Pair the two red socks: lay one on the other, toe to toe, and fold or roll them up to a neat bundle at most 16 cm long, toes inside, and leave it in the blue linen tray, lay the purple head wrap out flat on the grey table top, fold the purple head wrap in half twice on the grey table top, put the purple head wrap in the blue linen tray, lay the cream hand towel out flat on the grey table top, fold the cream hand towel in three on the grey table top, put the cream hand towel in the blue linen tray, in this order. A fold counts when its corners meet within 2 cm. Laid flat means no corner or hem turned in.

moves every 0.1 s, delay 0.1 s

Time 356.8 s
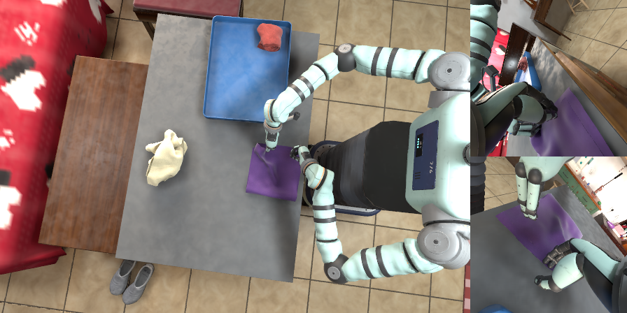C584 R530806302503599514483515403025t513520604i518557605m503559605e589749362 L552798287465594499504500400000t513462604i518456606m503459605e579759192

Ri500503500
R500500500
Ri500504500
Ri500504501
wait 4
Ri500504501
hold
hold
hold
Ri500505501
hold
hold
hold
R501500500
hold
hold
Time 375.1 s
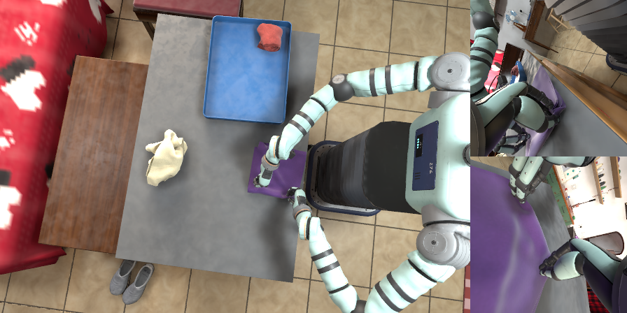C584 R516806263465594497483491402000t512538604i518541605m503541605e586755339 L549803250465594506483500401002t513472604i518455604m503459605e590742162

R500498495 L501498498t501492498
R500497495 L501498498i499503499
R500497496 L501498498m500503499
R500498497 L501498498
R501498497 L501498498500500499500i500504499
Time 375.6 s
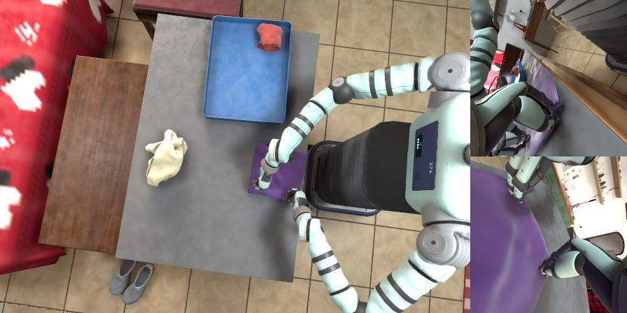C584 R515805260465594497483491402000t512540604i518538604m502539605e585754336 L549803248465594506483500401001t513470603i517455604m503459605e590741161

R501498497500501500500 Lt501493498m501503499
L501498500
Lt501492498m501504499
hold
Li500504499m500504498
hold
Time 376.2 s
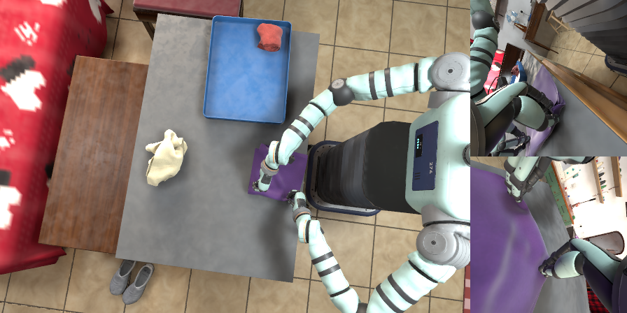C584 R515805259465594497483491402000t512540604i518538604m502539605e585754335 L549803247466594506483500401000t513471604i518456604m504459605e590740160

Lm500504498
Lt500491497i500504498
hold
Lm500505498
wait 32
Li499504499m500504498
Lt500496499i499499500m500498499
Lt500502500i500492501m500489500
Lt500506500i500489501m500486500
Lt499507501i500489501m500487500
Li500494500m500493500
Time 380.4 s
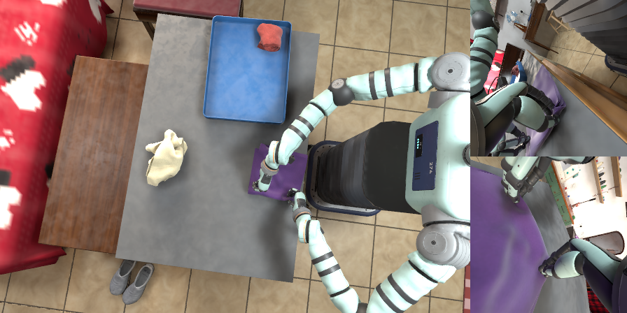C584 R515805259465594498483491402000t512540604i518538604m502539605e585754335 L549803247466594506483500401012t513473604i518448605m504449605e590740160

hold
Rt501497500i500504501m501503500 Lt500501500
hold
hold
R501496501t502511497i499492497m501493498 L501496501
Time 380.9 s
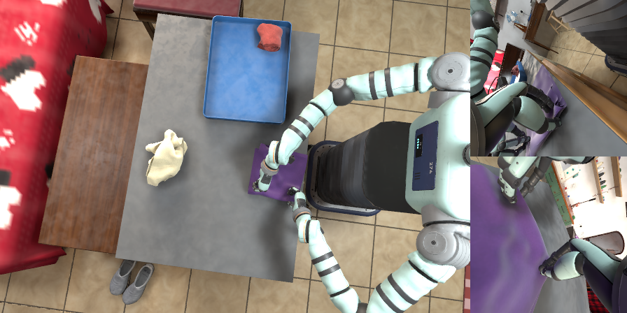C584 R515805259465594497483491402000t511538604i518539604m503541605e585754335 L549803247466594506483500401020t512477605i518444605m504444605e590740160

R502490502 L501490500
R502484503501499500500 L500483500499499501500
R501478506502499498500i498495498 L498479501
R501477512502499497500 L494479503
R500483521502500496500t500498500i498505502m500503499 L487485507
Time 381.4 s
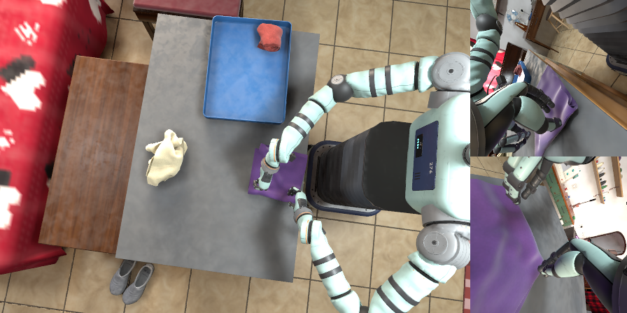C584 R515798261467594499483493402000t512539605i519537604m504539606e584752337 L548796247465594505484499401020t512477605i518444605m504444605e590736159

R499490528503500496500 L480492510
R500493530504500496500 L477496511
R500495530504500495500 L476497512
R500497529504500495500t502501499i500499499m500499499 L475497513
R500499527504500495500t502502499m500498499 L475498514
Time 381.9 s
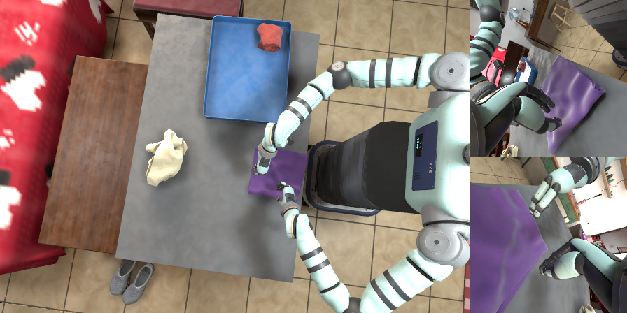C584 R515794277474597505483501401000t511539604i517541605m503542605e582748347 L535793253466594505483500401020t512477605i518444605m504444605e582736165

R499502524504500495500t502504499i500497499 L475501514
R498506522504500496500t502508497i499495498m500496498 L476503514
R498508519503501496500t502506498i499496499m500497499 L478504514
R499509515503501497500t502503499i500498499m500498499 L481504513
R499507510503500498500t502502499 L487504509500500501500
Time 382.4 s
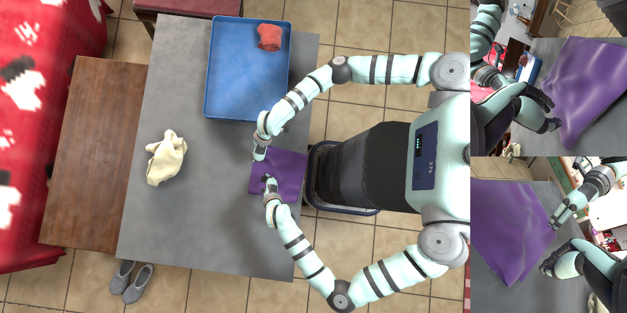C584 R514798289483598512483509402000t511541603i517540605m503542605e582746350 L521795260466594505483500401020t512477605i518444605m504444605e575739177

R500504506t502499500i500501500m501499499 L493502505
Rt501498501i500503501m501500500 L497500502
Rt502500501i500502501
Rt502502499i500501500m500498499
Rt502500500i500501500m500499499
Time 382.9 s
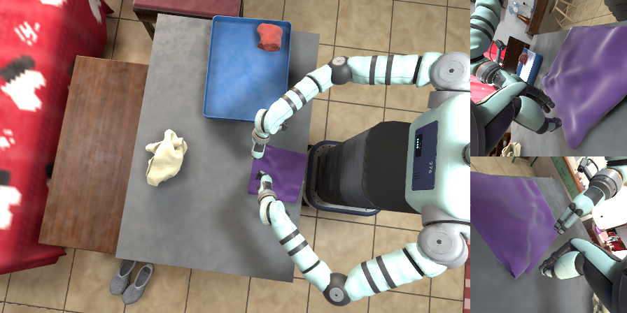C584 R513800291484598514483511402000t511539604i518540605m504542606e582746350 L518796262466594506483500401020t512477605i518444605m504444605e573741181

Rt502501500i500499500m500498499
Rt502505498i499496499m500497499
Ri499496499
Rt502501499i499499499m500498499
Rt502499500i500501500m501499499
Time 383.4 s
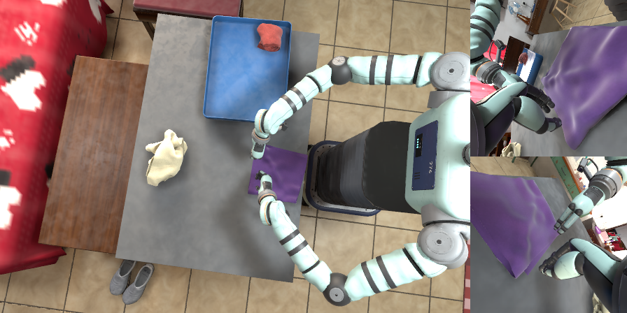C584 R513800291484598514483511402000t511540603i517539605m503542605e582746350 L518796262466594506483500401020t512477605i518444605m504444605e573741181

Rt502503500i500499500m501498499
Rt502507498i500496499m501497499
Rm500497498
Rt502501500i500499500m500498499 Lt500497500i500502500m500503500
R501500500500500499500t501496501i500502500m500499499 L501500501t500495500i500504500m500505500
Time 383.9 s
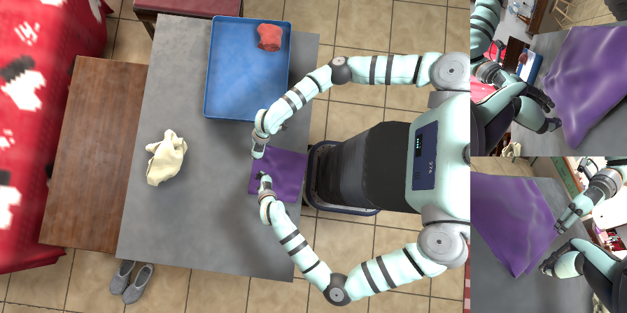C584 R513800291484598514483511402000t512541603i518540605m503542606e582746350 L518796262466594506483500401020t512477605i518444605m504444605e573741181

R501502500 L501502502t500495500
R502503500500501500500 L502504502t500495500i500504500m500505500
R502504500t501499501 L502506503t500495500i500504500m500505500
R502505500t502500500i500501500 L502506503t500495500i500504500m500505500
R502505500i500502501 L501505502t500495500i500504500m500505500
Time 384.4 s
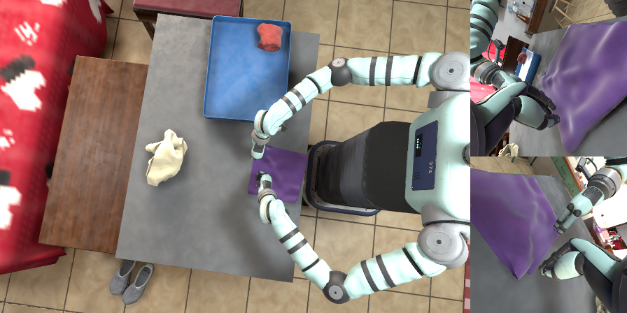C584 R513803291485598514483511402000t511539604i518539604m503542605e582747349 L518799263466594505483500401007t513470605i518450605m504452605e573742182

R501505501500500500500t501499500m500499500 L501505502t500495500i500504500m500505500
R501504501t501500500 L501505503t500495500i500504500m500504500
R502502500t502502500i499499500m500498499 L501503502i500505500
R502501500 L502501501t500498499i500502500
R501500501t502501500 L502500501t500494498i500504499m500503499
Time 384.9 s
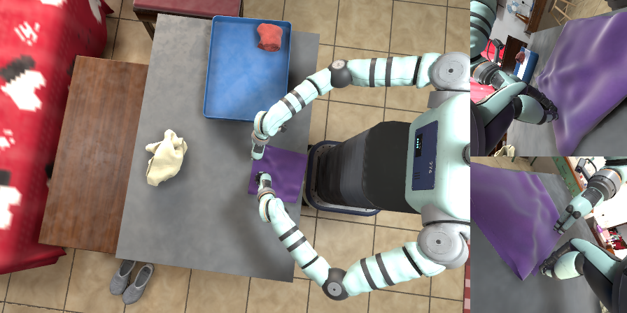C584 R514806291485598514483511402000t511540604i518540605m503542606e583748348 L518802264466594506483500401000t513465605i518455606m504457606e573744184

Lt501490496i500506497m500504498
Rt502501499 Lt501488496i499507497m500504498
hold
Rt502502499i500498499
Rt502504499i500497499m500497499
R501499501t502505498i500496498m500497498
R501501501i500497499
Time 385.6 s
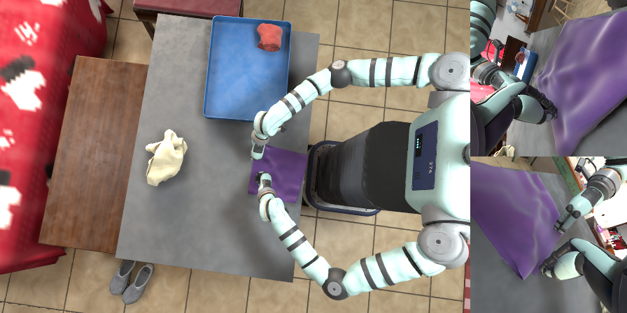C584 R513806291485598514483512402000t511540603i517540605m503542606e583748348 L518803264466594506483500401000t512462604i517456605m503459605e573745184

R501502501t502502500i500499500m501498499 Lt502491497
R501501501t502508497i499494497m501495498
R501502501t502509498i499492497m501492498 Li500506498
Lt501492497
Li500506498
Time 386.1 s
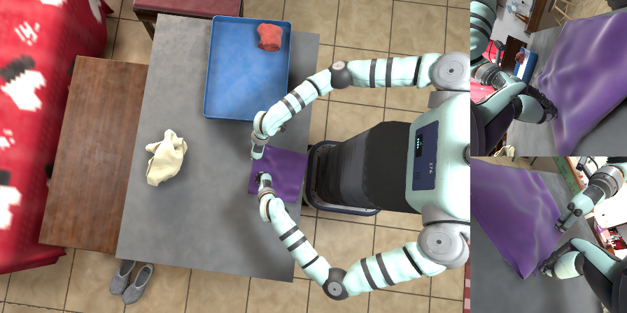C584 R513807291485598514483511402000t511540604i518538604m503541606e583748347 L518803264465594506483500401000t512462604i517456605m503459605e573745184

Ri498495498 Li500505498m500502499
hold
Li499505498
Li499506498
Lt501492497
hold
Lt501493498i499505498
R501502501
hold
L500500500i500505498
hold
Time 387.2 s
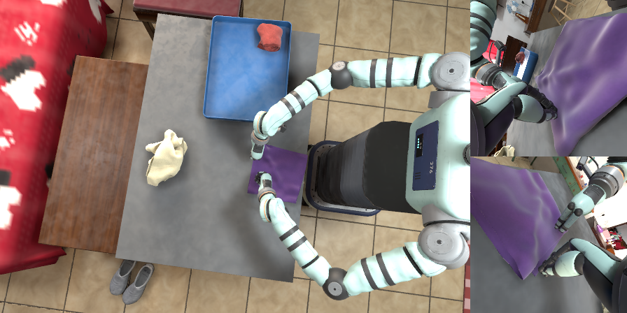C584 R513807291485598514483511402000t511540604i518536604m503539606e583748347 L518803264465594506483500401000t512462605i517456605m503459605e573745184

L500500501
hold
Lt502490496i499507497m501504498
L500500500
hold
hold
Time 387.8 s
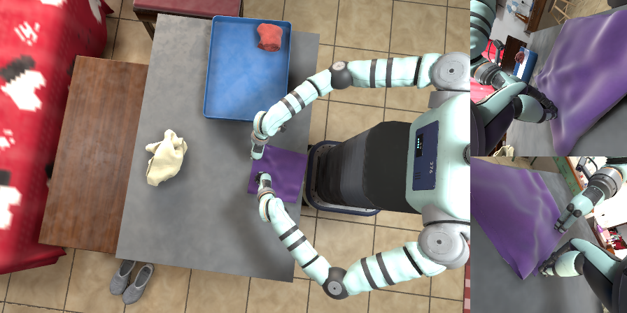C584 R513807291485598514483511402000t511540604i518536604m503539606e583748347 L518803264465594506483500401000t512462604i518456605m504459605e573745185

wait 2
L500500498
L500500497
L500499497
L500500497
L500500497
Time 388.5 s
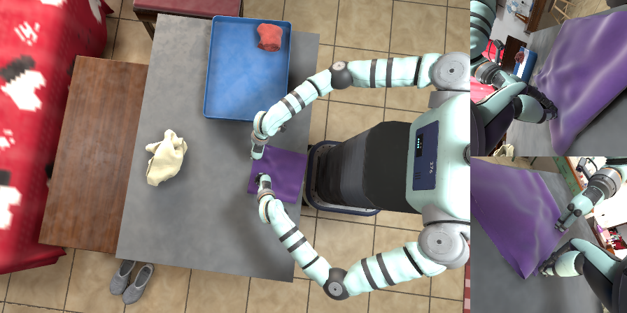C584 R513807291485598514483511402000t511540604i518536604m503539606e583748347 L518803263465594506483500401000t513462604i518456605m504459605e573745184

L500500496
L500500496
L500500496
L499500496500500500500
hold
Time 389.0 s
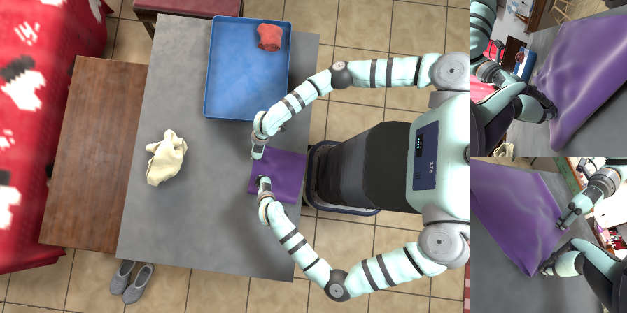C584 R513807291485598514483511402000t511540604i518536604m503539606e583748347 L518803261466594506483500401000t513462604i518456605m504459605e574745183

hold
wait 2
L500499499
hold
L500500498
L499500498
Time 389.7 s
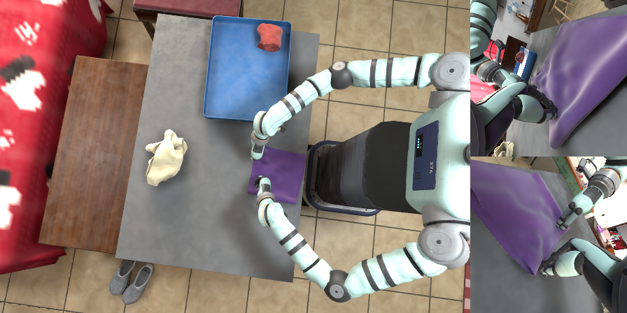C584 R513807291485598514483511402000t511540604i518536604m503539606e583748347 L518803260466594506483500401000t513462604i518456605m504459605e574745182

L499499498
L500499498
L500500498
hold
hold
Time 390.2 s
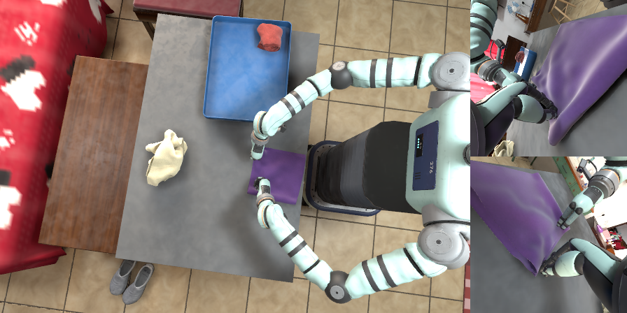C584 R513807291485598514483511402000t511540604i518537604m503539606e583748347 L517803259466594506483500401000t513462604i518456605m504459605e574745182

hold
R499491502 L500496500
R498481505500502499500 L501492500
R501474514497507499500 L504484499500499499500
R506471525493512499500 L509477497500498499500
R510472529492514498500 L517475496499496498500
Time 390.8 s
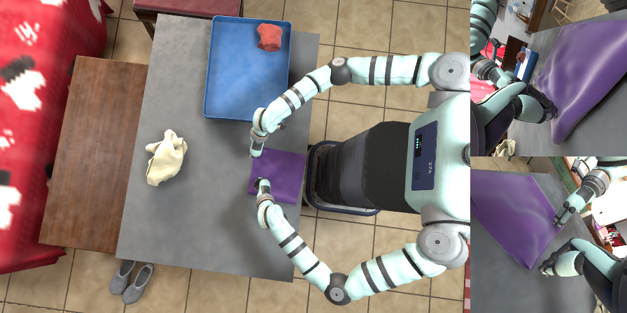C584 R512801294486598513478510403000t511540604i518537604m503539606e583746352 L517800259466594506484500401000t513462604i518456605m504459605e574743180

R511476527493514498500t501497500i499505501m501502499 L524476494499495496500t501492497i499506498m500502499
R510482520494512498500 L530480492500495496500
R510488513495509498500 L532485491500496496500
R508493507497506499500i500503501 L526490492500497496500
R505497504498504499500t502501499i500501500m500499499 L517494495500498497500
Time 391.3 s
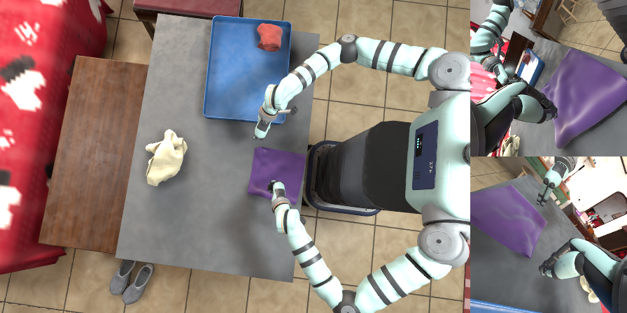C584 R517790306491600504456499410000t511539604i517539604m504542606e590745369 L531789255471596502492500400000t512462604i517455606m504459605e578734169

R503498502t502502499m500498499 L509497498t501493498
Rt502503499i500499500 Lt501493498
Rt502505499i500499500m500497499 Lt501493497
Lt501493497i500505498
R501498500t502502500i499500500m500498499
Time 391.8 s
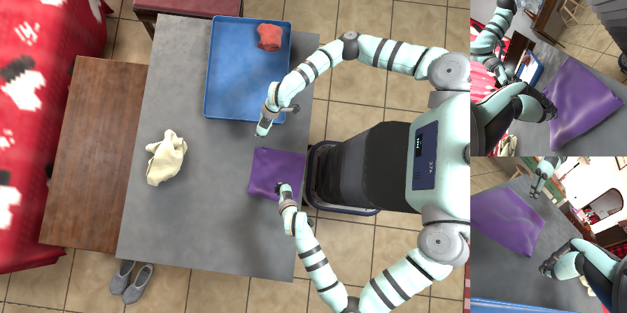C584 R518789307492600502453498412000t511540603i518539604m503542606e591745371 L535788253473596502494500400000t512462605i517456606m504459605e580733167

Rt502499500i500502500m500499499 L501498500500499500500t501492497i500506498
Lt501491496m500503498
Rt502499500 L501499500500500500500i499507497
Rt502502500i500499500m500498499 Lt501491497
Rt502503499 Lt501491497
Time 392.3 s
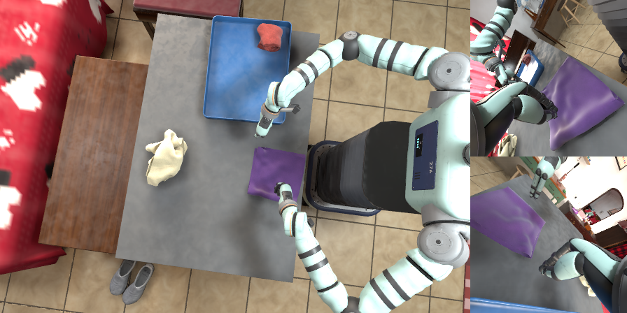C584 R518789307492600502453498412000t511539603i517538604m503542605e591745371 L535788253473596501495500400000t512462604i518456606m504459605e580733167

Ri500501500
Rt502500500i500501500m501499499
Rt502503499i500499499m501498499
Rt502506498i499497499m501497498
Rt502507498i499496499
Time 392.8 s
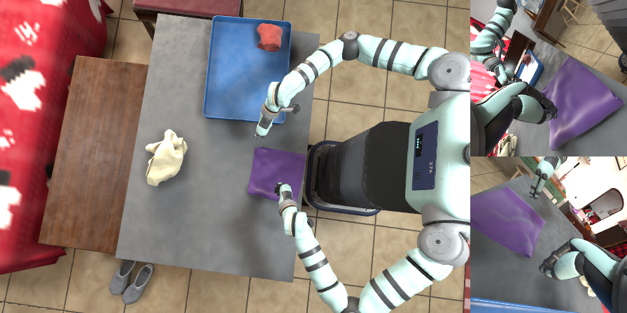C584 R518789307492600502453498412000t511540603i518539604m503542605e591745371 L535788253474596502495500400000t512462604i518456605m504459605e580733167

Rt502506498
Rt502503499i500498499m500497499
Rt502499500i501500500m500498499
Ri500501500
hold
Ri500501500
Rt502503499i500499500m500498499
hold
Rt502502500i499500500
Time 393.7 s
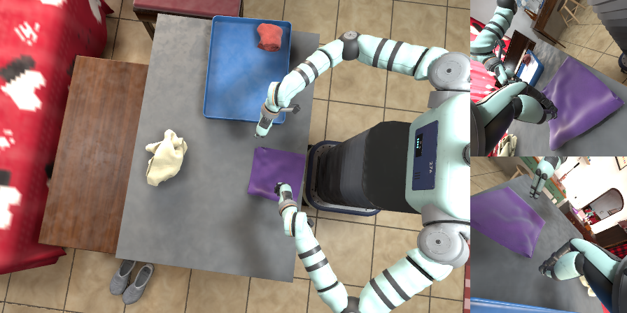C584 R518789307492600502453498412000t511539603i518538604m503542605e591745371 L535788253474596502495500400000t512462604i518456605m504459605e580733167

Rt502502500
Ri500499500
Rt502501500i501500500
Rt502499500i500501500m501499499
Rt502498501
Ri500502501m500499500
Rt502502499i500499500m500498499
Rt502501499i500501500m500498499
Rt502500500i500501500
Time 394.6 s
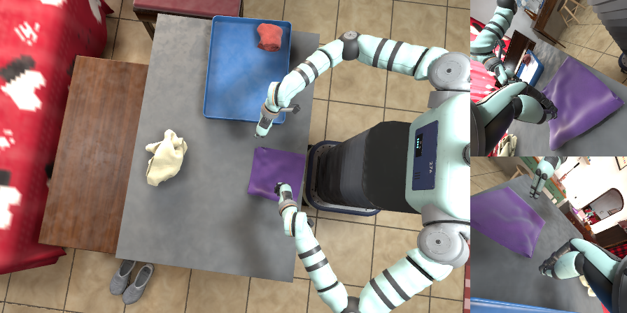C584 R518789307492600502453498412000t511540604i518539605m503543606e591745371 L535788253474596502495500400000t512462604i518456605m504459605e580733167

Rt502504499i500498499m500497499
Rt503507497i499496498m501496498
Rt502505498i499496499
Rt502504499i499497499m501497498
Rt502506498i500496499m500496498
Rt502504499i500497499m500497498
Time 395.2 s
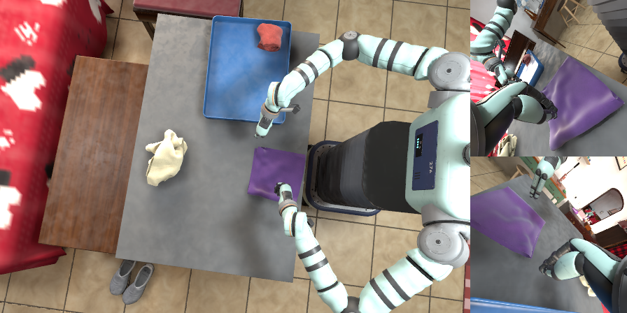C584 R518789307492600502453498412000t511541603i517539604m504542606e591745371 L535788253474596502495500400000t512462604i518456605m504459605e580733167

Rt502501500i500499500m500497499
Rt502498500i500501500m500498499
Rt502498500m500499499
hold
Rt502502500i499500500m500498499
Rt502505499i500499500m500497499
hold
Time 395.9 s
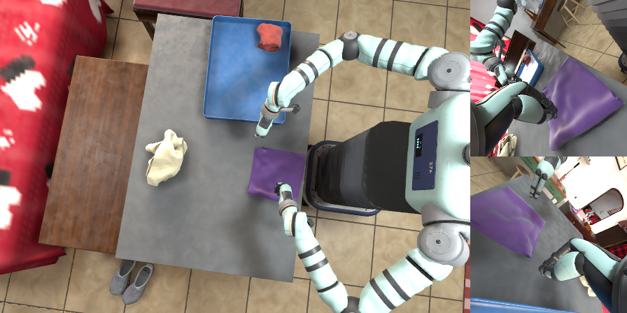C584 R518789307492600502453498412000t511539603i518538604m503542605e591745371 L535788253474596502495500400000t512462604i518456605m504459605e580733167

Rt502502500i500499500m501498499
Rt502499500i500501500m501499499
Rt502497501i500502500
Rt502498500
Rt502501500i500501500m500498499
Rt502502500i499500500
Rt502503500m500497499
Rt502502500m500498499
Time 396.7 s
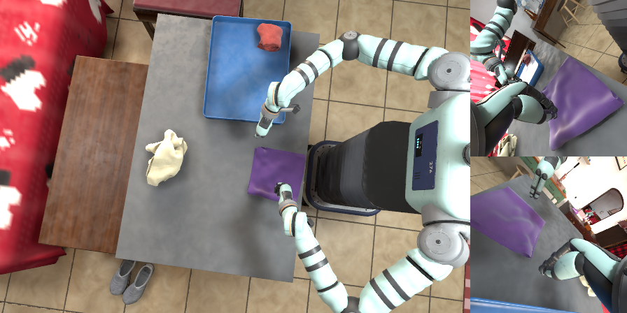C584 R518789307492600502453498412000t511539604i517539604m503543606e591745371 L535788253474596502495500400000t512462604i518456605m504459605e580733167

Rt502500500i500501500
hold
hold
R501498500
Rt502501500i500501500
hold
R501499500
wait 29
Rt502500500
hold
hold
Rt502501500
hold
hold
Rt502500500
hold
hold
Rt502501500
hold
hold
hold
Rt502500500
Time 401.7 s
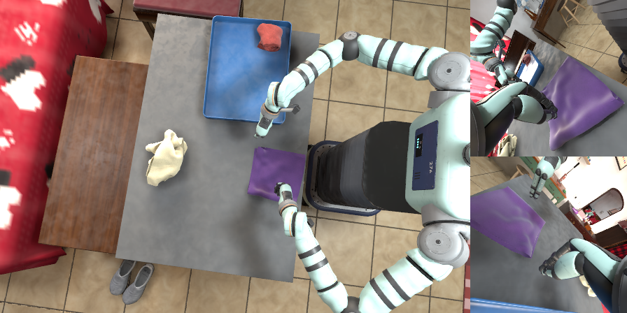C584 R518789307492600502453498412000t511539604i517539604m503543606e591745371 L535788253474596502495500400000t512462604i518456605m504459605e580733167

hold
hold
Rt502501500
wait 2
R501500494500497500500t502500500 L505498505500501499500
R501502488499493499500 L508498510500501498500t501498498i500500499m500497500
R501505483499490499500 L511499514499502497500t501513501i500488501m499485502
R501507480499488498500t502501500 L515500518499503496500t501521501i501477501m500475502
R502509482499489498500 L516500519500503495500t500525501i500481500m500481500
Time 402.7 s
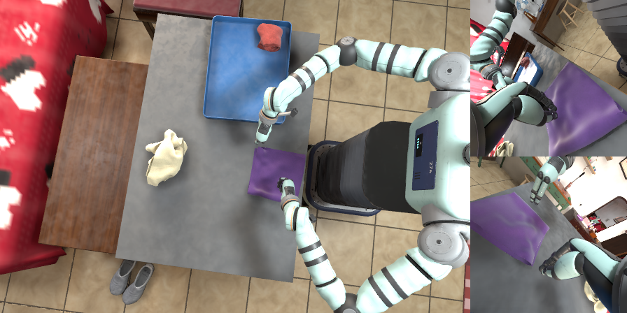C584 R518791301494600500464498407000t511539604i517539604m503543606e589746366 L539788258477597501492499400003t513467604i518450606m503451606e578734169

R503510486499491498500 L515500520500503494500t500518500i500486499m500487499
R503510488499493498500t502500500 L516502519499503494500m500494498
R503511490500494498500 L516503519499503494500m500496500
R503512493500496498500 L515503520499503494500i500499500m500498500
R503513496499498499500t502501500 L515505520500503494500
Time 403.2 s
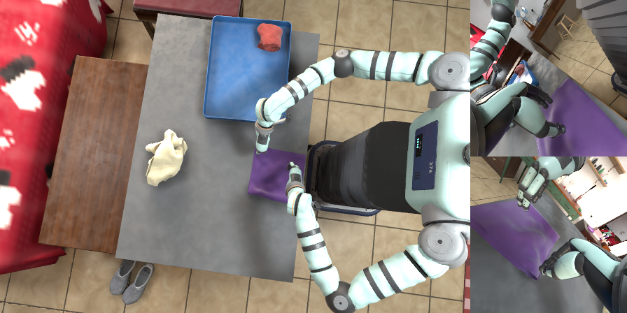C584 R520798293499600499478498402000t511539604i517539604m503543606e585748357 L547790269488599501486500401043t513488605i518432605m503433605e573736176

R502513499500499500500 L513506518500503494500
R501512499 L511505516500504494500
R501509500t502500500 L507503513500503495500
R501506501500500500500t503510497i499492496m501491497 L505502509501502497500
R502502500t503508498i500493497m501492498
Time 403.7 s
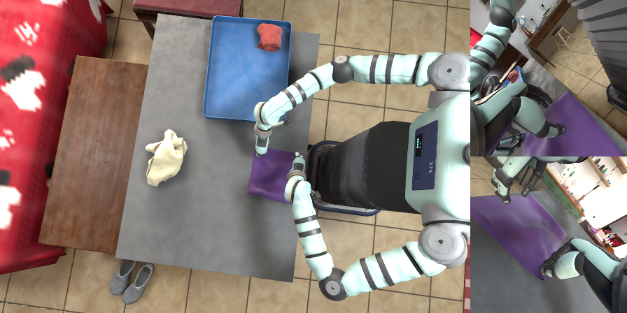C584 R520805292499600498480498402000t511540604i517539604m503543606e586751353 L552794278499600501481501402044t513489605i518432605m503432605e570740185

Rt503509497i500493497 L502499501500500500500
Rt503510497m500493497
hold
hold
hold
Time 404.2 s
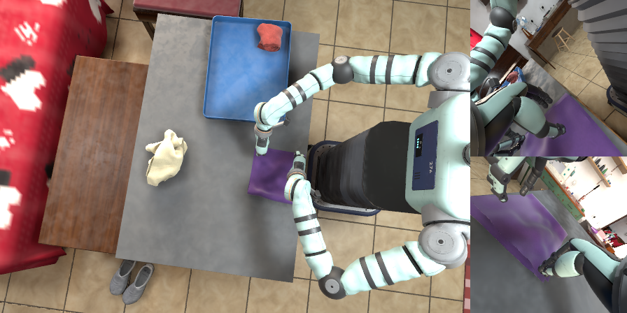C584 R520806292499600498480498402000t511540604i519537604m503540606e586751353 L553794278500600502480502402044t513489605i518432605m503432605e570740186

R501500500
R501501500
R501501500
R501501500
R501501501
R501501501 L500499500
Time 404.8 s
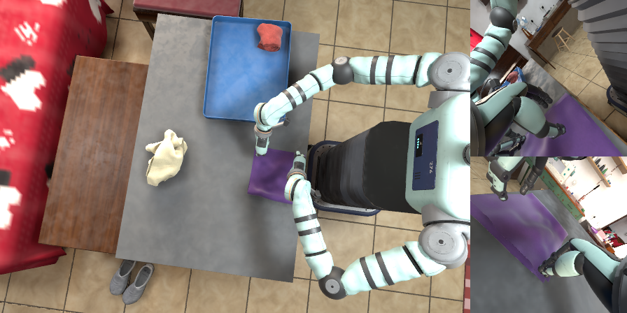C584 R520807292499600498480498402000t511540604i519537604m503539606e586751352 L553794278500600502480502402044t513489605i518432605m503432605e570740186

hold
hold
R501502501
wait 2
R502495501
R502489501
R501486501t502508497i498496498
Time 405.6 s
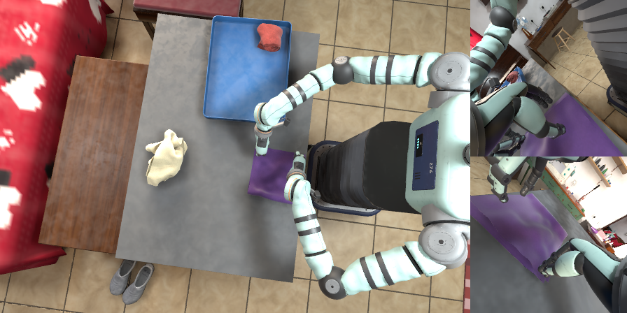C584 R520805292499600499480498402000t511540604i519537604m503539606e586751352 L553794278500600502480502402044t513489605i518432605m503432605e570740186

R501485501t502507498m501496498
R501490500t502508497
R501495500t503510496i499495497m501495497
Rt502498500i500504502m501502499
Rt502497500
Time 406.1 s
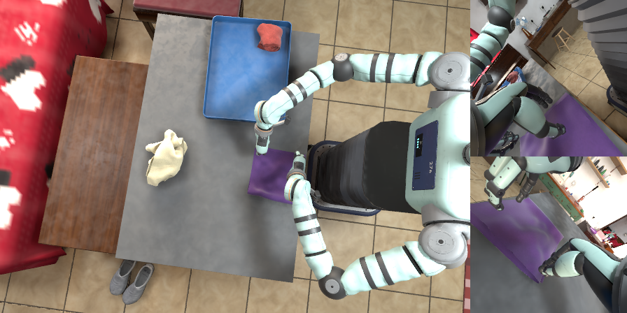C584 R520801292499600498480498402000t511540604i518537604m503540606e585749354 L553794278500600502480502402044t513489605i518432605m503432605e570740186

hold
Rt502499500i500501500
R503497497499500500500t501497501i500503501m500501500
R505494492t501487502i501513503m500511501
R507492489t502480502i501526503m500519501
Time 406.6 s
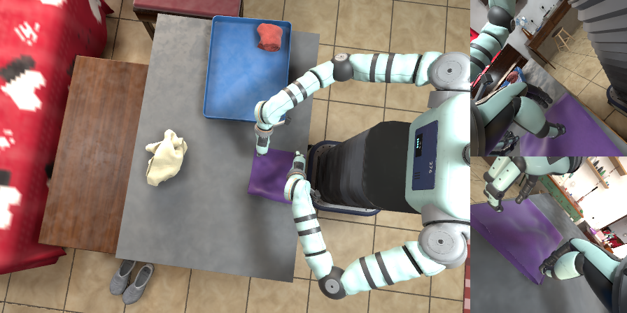C584 R520801291500600498480498402000t511540603i518540605m503543606e586750354 L553794278500600502480502402044t513489605i518432605m503432605e570740186

R507491488499500500500t502476501i500523501m500521499
R507492487t501480500i499516499m500513499
R507492487499500500500i499508498m500509499
R506493491
hold
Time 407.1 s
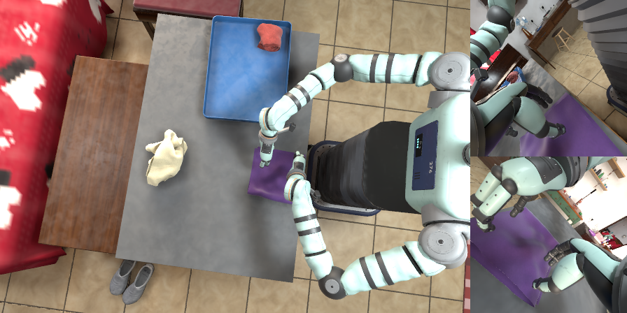C584 R524797284499600496480496402040t513513605i518566606m503566606e585749354 L553794278500600502480502402044t513489605i518432605m503432605e570740186

hold
R501499500i500501500
hold
R501502500 L502502500
R502507500 L502508501
R502511499 L502511502
